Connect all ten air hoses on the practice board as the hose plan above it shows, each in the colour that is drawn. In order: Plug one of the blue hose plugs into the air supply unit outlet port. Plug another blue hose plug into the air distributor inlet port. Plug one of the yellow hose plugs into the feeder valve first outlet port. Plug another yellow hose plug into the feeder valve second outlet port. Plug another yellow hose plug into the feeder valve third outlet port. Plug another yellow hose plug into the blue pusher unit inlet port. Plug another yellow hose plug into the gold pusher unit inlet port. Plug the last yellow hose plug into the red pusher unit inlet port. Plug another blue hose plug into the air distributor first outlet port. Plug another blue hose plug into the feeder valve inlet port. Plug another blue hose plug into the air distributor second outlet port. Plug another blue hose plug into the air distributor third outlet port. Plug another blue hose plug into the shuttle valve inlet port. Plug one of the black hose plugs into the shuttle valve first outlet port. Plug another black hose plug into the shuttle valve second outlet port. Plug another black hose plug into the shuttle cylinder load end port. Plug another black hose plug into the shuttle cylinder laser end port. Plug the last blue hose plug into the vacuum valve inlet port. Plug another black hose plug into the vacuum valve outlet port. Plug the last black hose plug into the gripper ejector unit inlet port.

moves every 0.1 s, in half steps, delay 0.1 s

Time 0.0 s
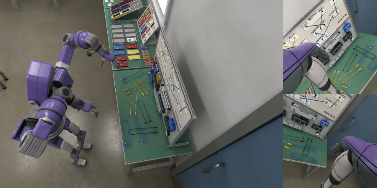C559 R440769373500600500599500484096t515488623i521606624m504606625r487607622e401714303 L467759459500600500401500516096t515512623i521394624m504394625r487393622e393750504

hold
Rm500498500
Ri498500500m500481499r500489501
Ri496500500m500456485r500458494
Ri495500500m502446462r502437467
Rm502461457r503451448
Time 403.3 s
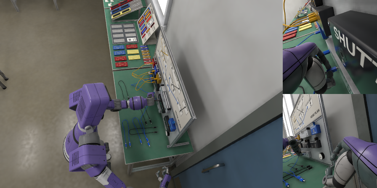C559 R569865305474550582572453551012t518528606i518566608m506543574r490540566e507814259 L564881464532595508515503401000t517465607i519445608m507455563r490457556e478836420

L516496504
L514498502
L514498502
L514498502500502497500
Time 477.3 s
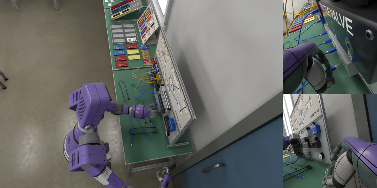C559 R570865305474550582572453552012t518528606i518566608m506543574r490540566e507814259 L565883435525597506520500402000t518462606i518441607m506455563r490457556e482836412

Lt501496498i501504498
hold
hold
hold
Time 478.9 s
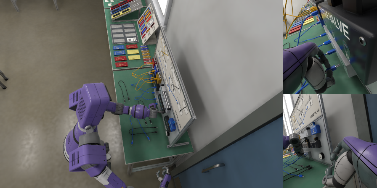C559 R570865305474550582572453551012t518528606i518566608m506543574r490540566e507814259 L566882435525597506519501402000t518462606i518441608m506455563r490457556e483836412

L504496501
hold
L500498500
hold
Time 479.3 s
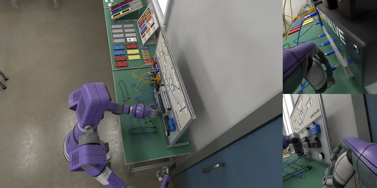C559 R570865305474550582572453551012t518528606i518566608m506543574r490540566e507814259 L566882435525597505518501402000t518462606i518441608m506455563r490457556e483835413

hold
hold
Lt501490494i502509495
L503500500t501488493i502511494
L504500501
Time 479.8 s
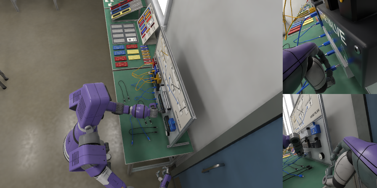C559 R570865305474550582572453551012t518528606i518566608m506543574r490540566e507814259 L566882435525597505518501402000t518462606i519441608m506455563r490457556e483835413

L504500501
L506500500t501489494
L506500500
L506498500
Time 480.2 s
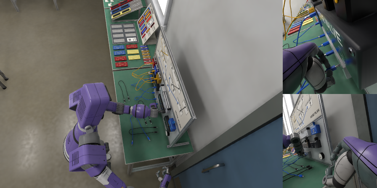C559 R570865305474550582572453551012t518528606i518566608m506543574r490540566e507814259 L567882436525597505518501402000t518462606i518441608m506455563r490457556e484834412

L504498501i502510494
L506496503
Lt502486491i503513492
L504498501499500501500t502484490i503515491
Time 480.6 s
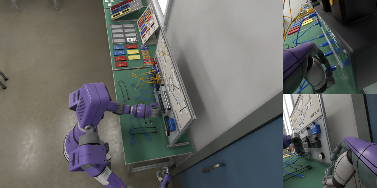C559 R569865305474550582572453551012t518528606i518566608m506543574r490540566e507814259 L568882436525597506518501402000t518462606i518441608m506455563r490457556e485834412

Lt503481488i504517489
Lt503479486i504519487
Lt504478483i505521485
Lt504477483i505521485
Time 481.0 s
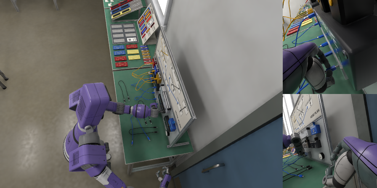C559 R570865305474550582572453551012t518528606i518566608m506543574r490540566e507814259 L568882436525597505517501402000t517461606i518441608m506455563r490457556e485834412

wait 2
L506498500500498500500
L508498500
L510498501500498497500
L510498501
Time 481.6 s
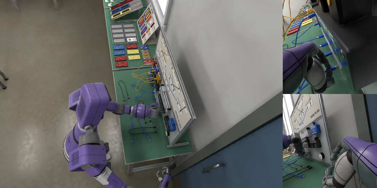C559 R569865305474550582572453551012t518528606i518566608m506543574r490540566e507814259 L569882436526596506518501402000t517461606i518441608m506455563r490457556e485834412

L510496501500500497500
L513496501500500497500
L516498501498500496500
L517498502498500496500
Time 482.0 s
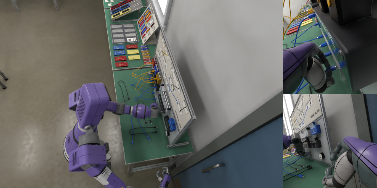C559 R569865305474550582572453551012t518528606i518566608m506543574r490540566e507814259 L569882436528596507518502402000t516461606i518441608m506455563r490457556e485834412

L517498502498500496500e510490507
L520496502498500496500
hold
hold
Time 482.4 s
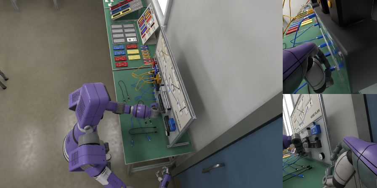C559 R569865305474550582572453551012t518528606i518566608m506543574r490540566e507814259 L570882436530595508519502402000t515461606i518441608m506455563r490457556e485833413

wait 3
L518496501
L520496499498502496500
L521494501
L521496501
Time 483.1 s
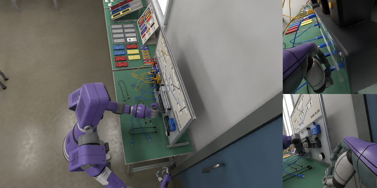C559 R569865305474550582572453551012t518528606i518566608m506543574r490540566e507814259 L571882437532595508518502402000t514461606i518441608m506455563r490457556e485833413

L520496499499500499500
L520496499497500497500
hold
hold
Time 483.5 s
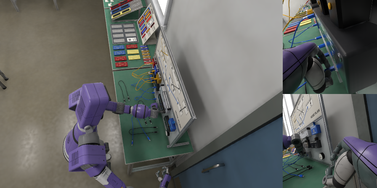C559 R569865305474550582572453551012t518528606i518566608m506543574r490540566e507814259 L571882437533594508518502402000t514461606i518441608m506455563r490457556e485833413

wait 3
L514494499
L511494500
L507496498
L503496497
L500496497
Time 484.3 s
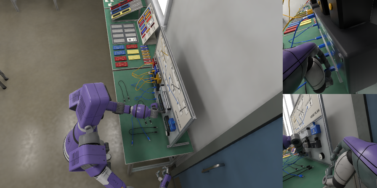C559 R570865305474550582572453551012t518528606i518566608m506543574r490540566e508814259 L571882437533594508518502402000t514461606i518441608m506455563r490457556e485834413

L496496496
hold
hold
hold
